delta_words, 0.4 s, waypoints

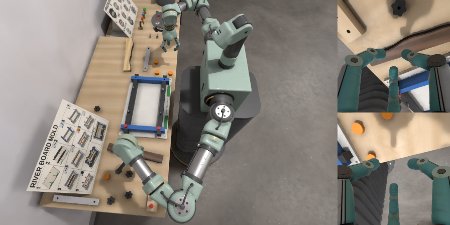R -4 837 880, 0 100 0, 76 0 65, 56, tips 0 -36 146, 31 18 147, -31 18 146. L -171 866 161, -1 100 -1, -100 -1 7, 32, tips 0 24 146, 21 -12 147, -21 -12 147. Base. Camera 1002, -1 90 43, 100 1 0

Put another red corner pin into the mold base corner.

R right 0 close 1t500500500i500500500m500500500 L right 76 down 15 near 165 tipaway 0 close 1t500500500i500500500m500500500 B500500500
